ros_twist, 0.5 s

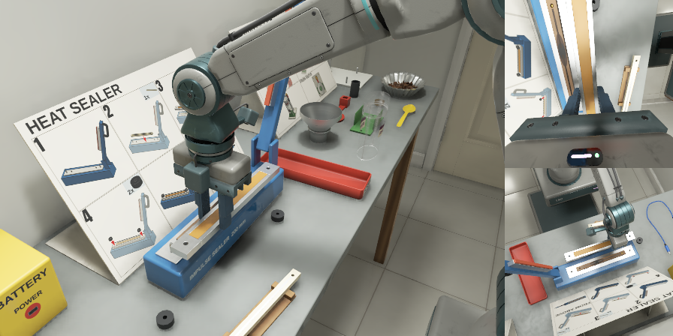R 517 44 116, 0 0 -100, -100 3 0, 31. Camera 204 443 544, 43 -71 -55, -85 -52 0

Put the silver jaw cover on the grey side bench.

twist: {linear: {x: -0.100, y: -0.113, z: -0.127}, angular: {x: -0.01, y: 0.00, z: -0.09}}
gripper: {position: 0.014}
